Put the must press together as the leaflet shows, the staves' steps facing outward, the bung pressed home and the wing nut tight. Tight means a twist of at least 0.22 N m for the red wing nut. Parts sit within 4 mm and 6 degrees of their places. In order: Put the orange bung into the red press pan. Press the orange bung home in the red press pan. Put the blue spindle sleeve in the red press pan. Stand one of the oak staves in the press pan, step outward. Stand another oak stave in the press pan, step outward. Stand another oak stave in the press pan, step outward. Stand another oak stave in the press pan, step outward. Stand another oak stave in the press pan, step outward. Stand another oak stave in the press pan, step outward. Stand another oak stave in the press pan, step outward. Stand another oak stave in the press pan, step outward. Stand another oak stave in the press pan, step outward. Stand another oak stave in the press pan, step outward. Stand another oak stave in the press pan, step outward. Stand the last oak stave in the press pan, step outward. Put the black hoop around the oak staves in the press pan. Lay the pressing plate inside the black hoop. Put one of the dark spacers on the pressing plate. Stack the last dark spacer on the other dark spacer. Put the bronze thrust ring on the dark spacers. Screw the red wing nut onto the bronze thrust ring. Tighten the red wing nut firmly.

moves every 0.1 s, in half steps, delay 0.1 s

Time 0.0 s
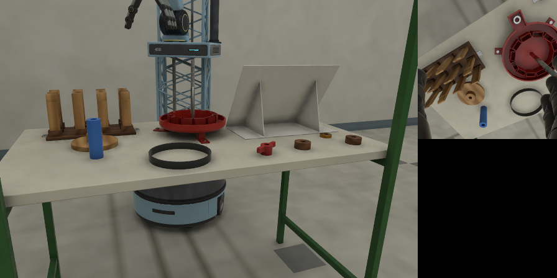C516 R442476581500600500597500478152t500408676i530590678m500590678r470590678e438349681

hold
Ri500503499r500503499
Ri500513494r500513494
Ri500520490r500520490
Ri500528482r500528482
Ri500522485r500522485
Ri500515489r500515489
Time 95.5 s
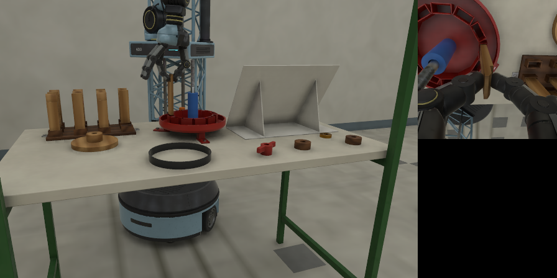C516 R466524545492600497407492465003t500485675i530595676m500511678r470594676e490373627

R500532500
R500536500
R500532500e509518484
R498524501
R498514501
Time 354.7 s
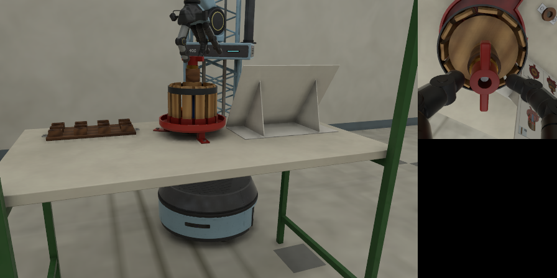C516 R486506553503600503560496580050t500460676i530624658m500533678r470623659e456362635

Rt500505500m500495500
Rt500503499m500497499r500502498
Rt500510497i500497502m500484495r500499500
Rt500520493i500494505m500472488r500496503
Rt500526490i500492506m500465483r500494505
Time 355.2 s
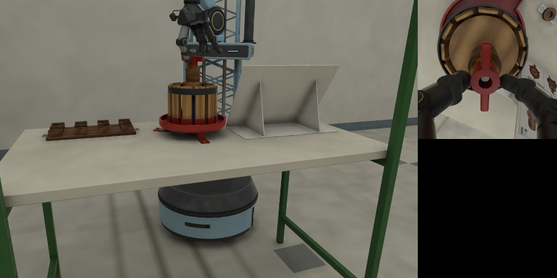C516 R486506553502600503560496580034t500467676i530624658m500525677r470621660e456362635

Rt500530488i500492506m500461480r500494504
R499498503501504502500t500530488i500492506m500460479r500495503
R499498503501510502500t500532487i500492505m500458478r500496503
R498498501500520500500i500492505
R498498501500536500500i500492505r500502499
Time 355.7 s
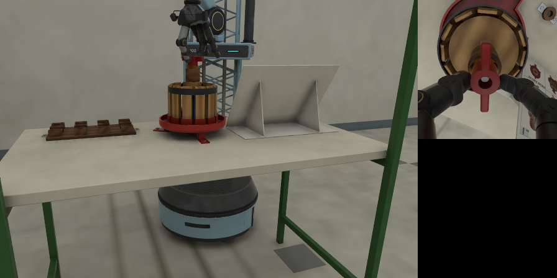C516 R486506553502600503562496578030t500469675i530612667m500523676r470606671e456362635

R498498501500558500500i500492505
R498498501500576500500i500492505
R498498504500584500500i500491504
R498498504500586500500
R498498504503588501500i500494502
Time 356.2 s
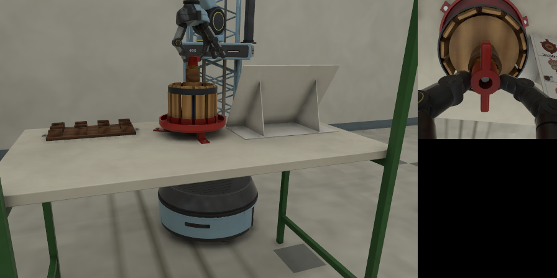C516 R486506553504600501592496538030t500469675i530600674m500523676r470608670e462359636

R499498506503588501500
R499500506500586500500
R499498506500584500500
R502498506501576502500
R502498506501568502500
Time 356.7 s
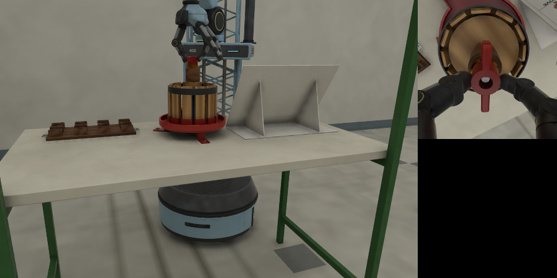C516 R486506552504600498594496465030t500470675i530594676m500523677r470608670e471357636

R502498506501562502500
R502498506500558500500
R501498504500550500500
R499500503500540500500
R498500501500524500500
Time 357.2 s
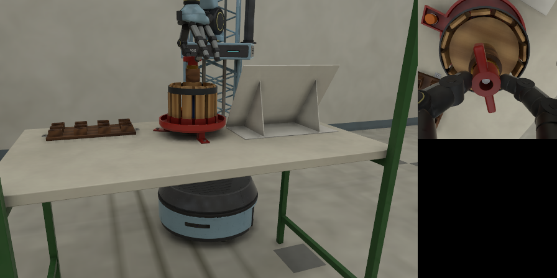C516 R486506553503600497565496424030t500470675i530594676m500524677r470608670e478355637

hold
hold
Rt500520493m500470487
Rt500505499m500492498
Rt500499500m500500501
Rm500500501
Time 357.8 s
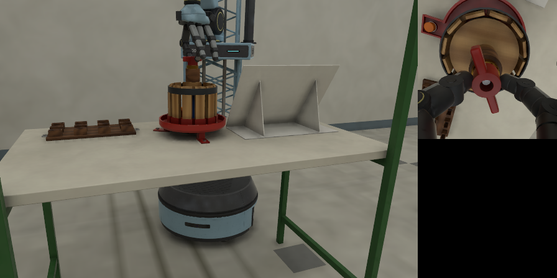C516 R486506553503600496558496419032t500470675i530594676m500525677r470608670e479355637

R499500498t500499500m500499500
Rt500499500m500499499
R500500500t500496500i500504498m500503499r500502499
Rt500491500i500513493m500510499r500508494
Rt500487500i500522488m500515499r500511491
Rt500487500m500514500r500510492
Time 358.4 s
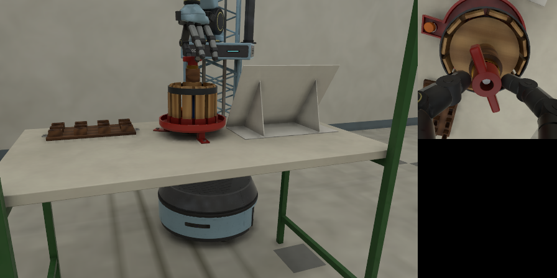C516 R486506553502600496557496418041t500465675i530598674m500530677r470610669e479355637

Rt500492501i500512492m500508501r500508494
Rt500497501i500510492
R500498500i500508493r500505496
R500492500t500501500r500505496
R500480500r500505496
